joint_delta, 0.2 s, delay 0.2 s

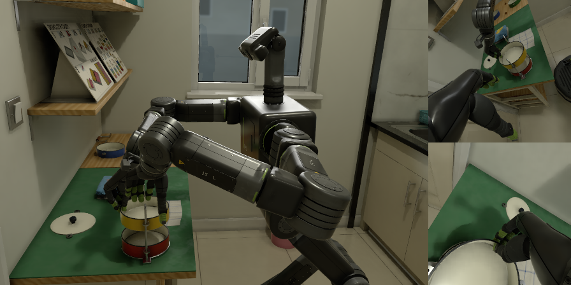R joints 92 12 -96 91 63 -85 97, 491 26 131, -20 6 -98, 95 -25 -21, 0, tips 14 41 124, 21 52 125, 4 52 125, -13 48 122, -28 50 110. L joints 100 82 -78 107 121 -80 -42, 383 335 295, 0 0 -100, -35 94 0, 96, tips 15 12 123, 21 -106 124, 4 -106 125, -13 -107 122, -28 -104 102. Torso joints 271. Base. Camera 364 1099 700, -14 -94 -31, -99 14 3

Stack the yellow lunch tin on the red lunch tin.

R474498487494476516508500t505537479i497472482m501492496r500497498l500500500 B500500500
